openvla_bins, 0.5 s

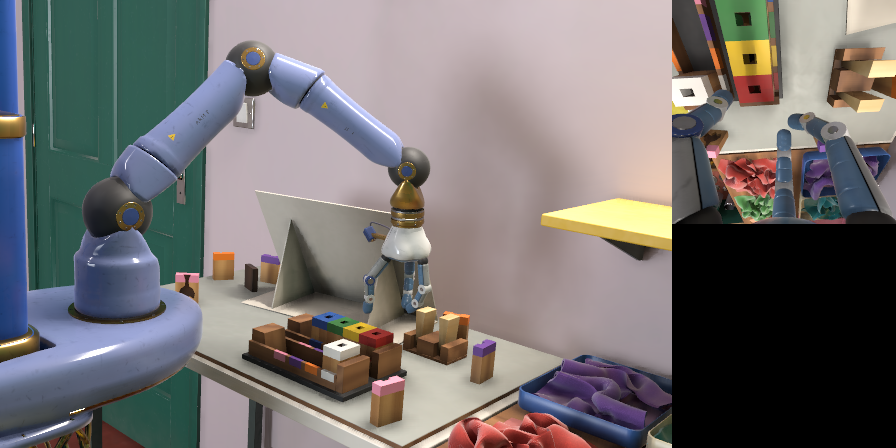R 126 145 1428, -1 97 24, 96 -5 26, 49, tips 0 -70 147, 11 7 147, -11 7 146. Base. Camera 574, 6 -98 -20

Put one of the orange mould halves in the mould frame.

178 126 160 137 196 137 88 128 128 128 128 128 128 128 128 128 128 128 128
